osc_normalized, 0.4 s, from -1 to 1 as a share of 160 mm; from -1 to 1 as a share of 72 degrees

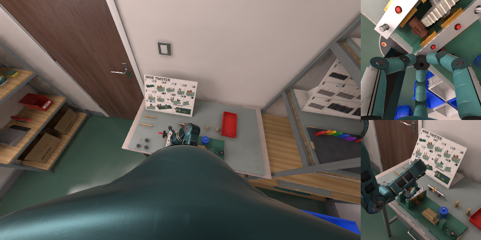R 345 33 130, 0 -1 -100, 15 -99 1, 21, tips 0 -18 150, 17 10 151, -17 10 151. Base. Camera 97 6 912, 50 3 -87, 7 -100 0

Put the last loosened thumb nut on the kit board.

[-0.005, 0.000, -0.005, 0.003, -0.001, 0.013, 0.75, 0.000, 0.000, 0.000, 0.000, 0.000, 0.000, 0.000, 0.000, 0.000, 0.000, 0.000, 0.000]
